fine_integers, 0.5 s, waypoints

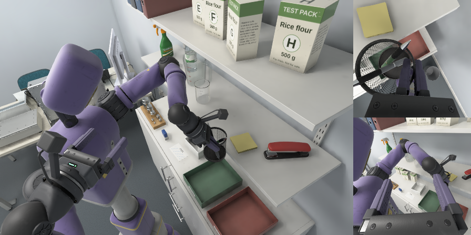R 215 -86 802, 8 99 -7, 100 -9 -4, 68. L 395 138 547, 58 9 -81, 17 -99 0, 7. Camera 471 -294 1105, -30 66 -69, 95 30 -13
21548,-8571,80212,-13447,-11837,-12028,6800,39527,13761,54741,-29328,-2470,-9539,659

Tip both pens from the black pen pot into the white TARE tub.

21591,-8745,80196,-13442,-11838,-12039,6800,39142,10680,53692,-29050,-3398,-9445,0
